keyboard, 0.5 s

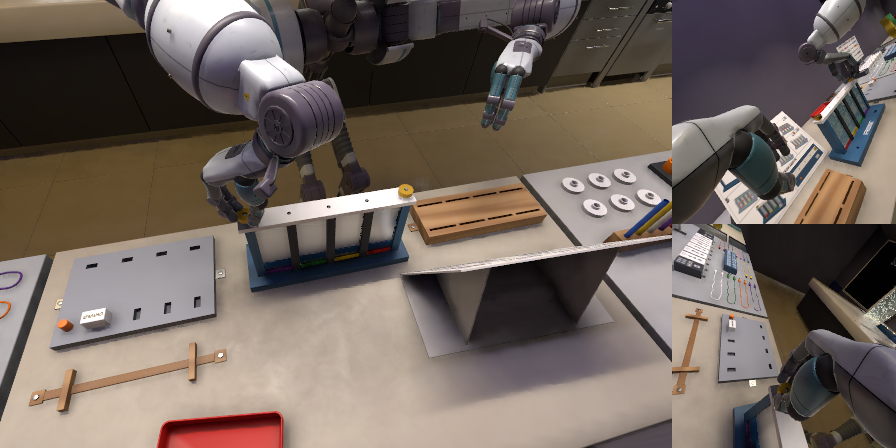R -160 468 400, -3 100 1, -93 -3 38, 19, tips 22 38 153, 30 75 154, 6 79 155. L 349 426 651, -17 89 -42, 34 45 83, 31, tips 21 -32 153, 30 -83 155, 6 -84 155. Camera 669, 2 78 63, 100 -2 0

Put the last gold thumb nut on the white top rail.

R> z7 thumb 0 -19 4 index 0 12 2 middle 0 12 3
